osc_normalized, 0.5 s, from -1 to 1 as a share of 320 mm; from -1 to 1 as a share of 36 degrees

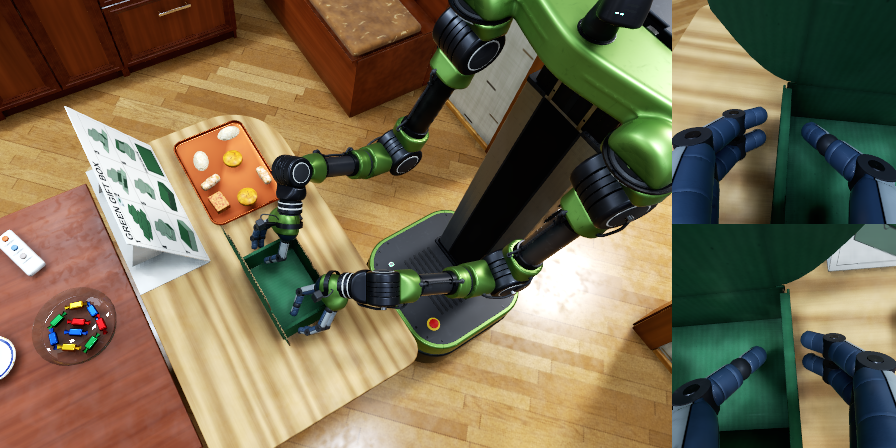R 636 -174 79, 56 0 -83, 0 -100 0, 32, tips 0 -25 145, 12 23 146, -12 24 147. L 645 32 86, 74 1 -67, 1 -100 0, 31, tips 0 25 145, 12 -23 147, -12 -24 147. Base. Camera 846 356 1319, -29 -36 -88, -85 53 7

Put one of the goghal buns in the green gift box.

[0.000, 0.002, 0.154, 0.000, 0.000, 0.000, 0.50, 0.000, 0.000, 0.000, 0.000, 0.000, 0.000, 0.000, 0.000, 0.000, 0.000, 0.000, 0.154, 0.000, 0.000, 0.000, 0.50, 0.000, 0.000, 0.000, 0.000, 0.000, 0.000, 0.000, 0.000, 0.000, 0.000, 0.000, 0.000]
